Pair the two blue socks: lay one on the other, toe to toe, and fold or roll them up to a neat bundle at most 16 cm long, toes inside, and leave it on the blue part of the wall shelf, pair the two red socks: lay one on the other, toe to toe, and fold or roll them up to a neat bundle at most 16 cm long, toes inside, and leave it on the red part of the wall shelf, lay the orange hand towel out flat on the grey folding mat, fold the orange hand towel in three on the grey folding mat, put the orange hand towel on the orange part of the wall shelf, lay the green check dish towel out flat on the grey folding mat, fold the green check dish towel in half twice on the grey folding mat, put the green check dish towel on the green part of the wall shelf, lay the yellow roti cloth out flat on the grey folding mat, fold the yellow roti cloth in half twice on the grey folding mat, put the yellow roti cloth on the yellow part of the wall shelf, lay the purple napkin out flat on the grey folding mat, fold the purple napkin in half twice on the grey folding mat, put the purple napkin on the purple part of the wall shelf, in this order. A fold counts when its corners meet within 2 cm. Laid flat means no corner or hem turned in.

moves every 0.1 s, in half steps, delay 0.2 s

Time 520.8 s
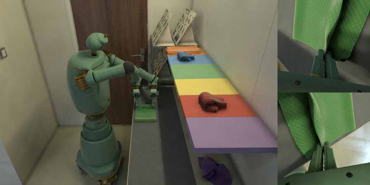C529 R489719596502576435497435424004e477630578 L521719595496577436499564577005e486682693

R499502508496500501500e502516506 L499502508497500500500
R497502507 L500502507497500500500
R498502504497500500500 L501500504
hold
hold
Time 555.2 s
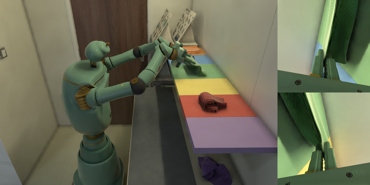C529 R580616549590544498544410499005e494624496 L580616584589545498455589500004e495622641

R474520501 L473518500500500497500
R476520500500500497500 L476520500499500496500
R478518501501500494500 L478518501500500493500
R478514501499500491500 L477514499500500490500
R478512501498500487500 L477512499501498487500
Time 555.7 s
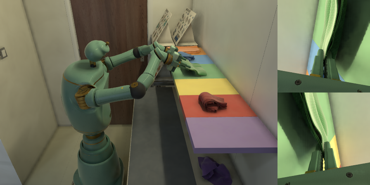C529 R573622549592540498540408499005e494627489 L574622584591541498459591500004e494625647

R482514498499500486500 L480512500501500487500
R482512498499500486500 L483512500501500487500
R483510500501500487500 L484510499499500488500
R483510500499500488500 L483508500499500488500
R489506498500500493500 L490504503
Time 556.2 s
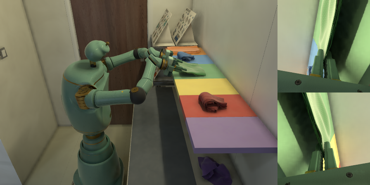C529 R568626549596528498528404499005e493631484 L568626584596529498471596500004e494629652

L496502501500500497500
hold
hold
hold
R503492500499500498515 L501492502500500500514
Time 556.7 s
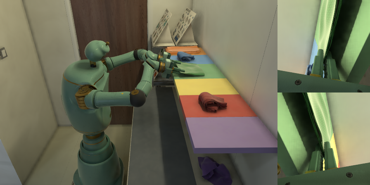C529 R567627549597524498524403499005e493633483 L567627584597525498475597500004e493630653

R507486500500500500530 L504484502500500500531
R506484501500500503500 L504482502500500503500
R501486502500500507506 L500490500500500507506
R494486502500500507500 L494490502500500507500
R486494501500500510500 L486492501501500509500
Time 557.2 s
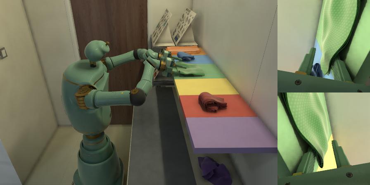C529 R568624549596526498526404499041e493631485 L568624585596527498473596500041e493628652

R478498501500500510500 L480494500500500510500
R474500501500500510500 L476498500500500510500
R473500500500500507500 L474500501501500509500
R470498499500500507500 L474498501500500507500
R470498499500502507500 L473498500500500507500
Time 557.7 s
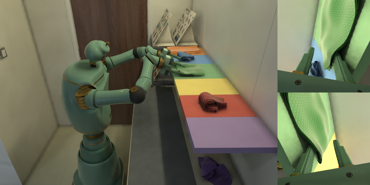C529 R562624550594534499534406499041e493628485 L563623585593536498464593501041e492626652

R472498498500502507500 L473498500500498507500
R474496499500500510500 L473496500499498508500
R477494499501500512500 L474494499500500510500
R480490500501500512500 L478490501501500512500
R481484501499500513500 L481484501501500514500
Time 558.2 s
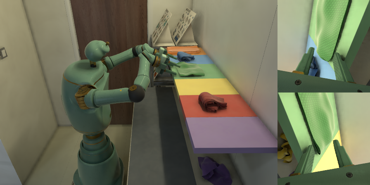C529 R556623549591541498541409499041e492625484 L556623585591542498458591500041e491622653

R484478502501500514500 L487480499501500514500
R488476501501500514500 L490478500501500514500
R493478500499500513500 L492480499499500513500
R496482501501500512500 L493480500501500512500
R497482500500500510500 L496480501501500512500
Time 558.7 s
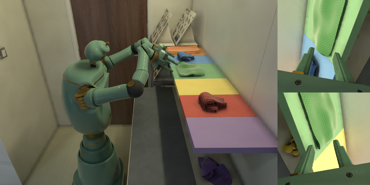C529 R552618549585553499553415499041e490618486 L552618585585553498447585500041e490616651

R497482500500500510500 L500478500500500510500
R498480501500500510500 L500480500499500508500
R501480502500500510500 L500482500499500508500
R503480500500500507500 L503482500501500509500
R504482499500500507500 L506480501501500509500
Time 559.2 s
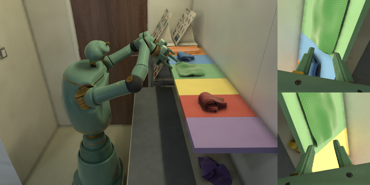C529 R552613550579562498562421499041e489613490 L552613585578562498438578500041e489611647

R506484498500500507500 L506482501500500507500
R507486500500500507500 L506486501499500506500
R504490499 L503492500
hold
L499498498500500500500
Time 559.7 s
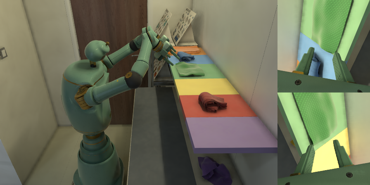C529 R553609549574567499567426499041e489610494 L554609585574567498433574501041e488608644

hold
hold
R486500483 L494502519
R470502465500500497500 L488504538500500497500
R462502458 L486504542
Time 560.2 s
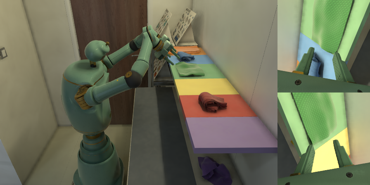C529 R553609549574567499567425499041e488610492 L554609585574567498433574501041e488609645

R461504459500500497500 L488506541500500497500
R462506458 L489506543500500497500
R466506463499500498500 L488502538500500497500
R476504478 L492500523
hold
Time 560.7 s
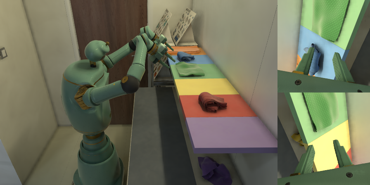C529 R543611537577564499564423499041e484611477 L550611598576565498435576501041e485612657

R499500498
hold
L500498500500500500494
L510498493498500501500
L524500485500500503500
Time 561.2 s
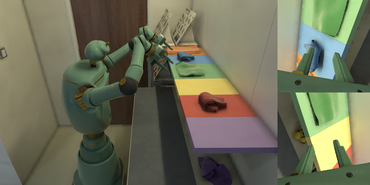C529 R542611536577564499564423499041e483611476 L550611599576565499435576501041e485612658

L534506483501500504500
L537508483501500504500
L536510484500500503494
L534510483500500503500
L539510482501500504494
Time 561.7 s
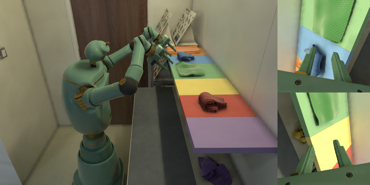C529 R542611536577564499564423499041e483611476 L558612595573568499432574501029e489613650

L543510481
L548510478500500500494
L551512478
L548514481499500498494
L543516484
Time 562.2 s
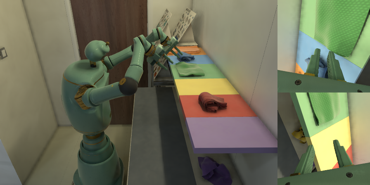C529 R542611536577564499564423499041e483611476 L571615590571570499430571501017e493615637

L530518491500500497496
L518522497
L507530500499500498497
L502532499
L499520498500500500500
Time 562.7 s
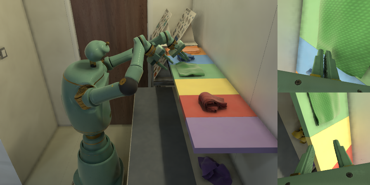C529 R542611536577564499564423499041e483611476 L580623587572570498430572501000e495619632

hold
hold
hold
hold
L500502500
L500504500
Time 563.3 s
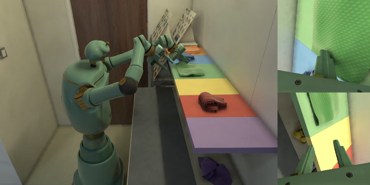C529 R542611536577564499564423499041e483611476 L580625586571570498430572501000e495620633

L500504500
L501504502
L501506502
L500506500
L498504501
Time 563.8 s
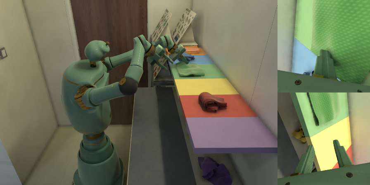C529 R542611536577564499564423499041e483611476 L580627587571570498430571501000e495621634

L497504502
L498504501
L497504500
L499504498
L500504500
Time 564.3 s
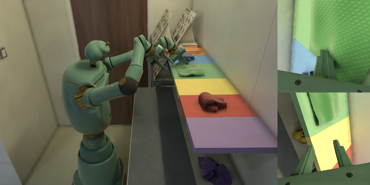C529 R542611536577564499564423499041e483611476 L580628587571570498430572501000e496622634

L500504500
L498506501
L500498500
L500498500
hold
